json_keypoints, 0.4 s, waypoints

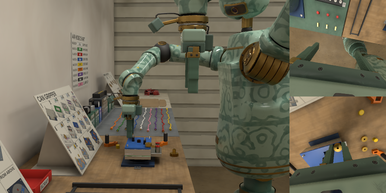R 477 -76 90, 1 1 -100, -5 -100 -1, 24. L 275 413 325, 0 0 -100, 0 -100 0, 110. Base. Camera 324 1140 384, 8 -99 -12, -100 -8 0
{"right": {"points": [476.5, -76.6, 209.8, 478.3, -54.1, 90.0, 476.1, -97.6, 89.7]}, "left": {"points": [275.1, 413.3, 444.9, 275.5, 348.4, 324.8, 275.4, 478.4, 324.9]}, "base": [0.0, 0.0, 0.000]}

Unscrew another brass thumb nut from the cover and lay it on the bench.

{"right": {"points": [476.4, -76.0, 210.4, 465.5, -49.0, 90.4, 489.6, -102.4, 90.4]}, "left": {"points": [275.0, 413.5, 444.9, 275.4, 348.6, 324.8, 275.3, 478.6, 324.9]}, "base": [0.1, 0.0, 0.000]}
